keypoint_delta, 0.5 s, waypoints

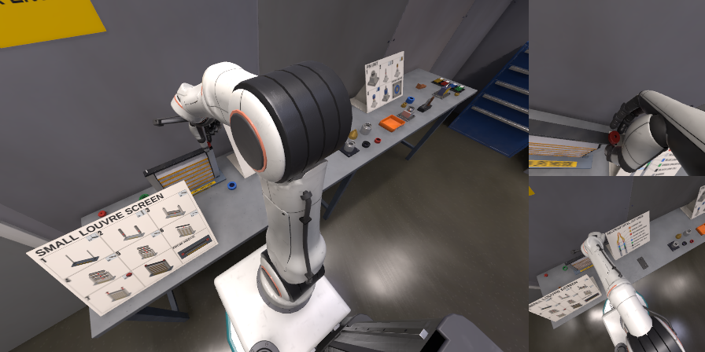R -242 545 599, 1 100 0, -20 1 98, 34, tips 22 39 176, 34 94 178, 9 94 178, -14 57 94, -30 55 85. Base. Head -34 52. Camera 778, 0 79 62, 100 0 0

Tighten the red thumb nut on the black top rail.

R502500500515500512482500488t499501500i500500500m500500500r500500500l500499499 B500500500
